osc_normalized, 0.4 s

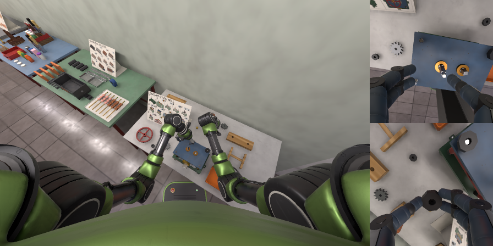R 494 -186 265, -3 -1 -100, -47 88 1, 24, tips 0 -21 145, 12 20 146, -12 19 146. L 417 -3 299, 1 -1 -100, -44 -90 1, 50, tips 0 34 145, 12 -33 147, -12 -33 146. Base. Head 0 60. Camera 100 -1 1094, 50 0 -87, 0 -100 0

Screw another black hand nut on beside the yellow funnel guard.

[-0.050, 0.555, -0.014, 0.004, 0.000, 0.308, 0.86, 0.000, 0.000, 0.000, 0.000, 0.000, 0.000, 0.000, 0.000, 0.000, 0.111, 0.456, -0.296, 0.000, 0.008, 0.515, 0.20, 0.000, 0.000, 0.000, 0.000, 0.000, 0.000, 0.000, 0.000, 0.000, 0.000, 0.000, 0.000, 0.000, 0.000]
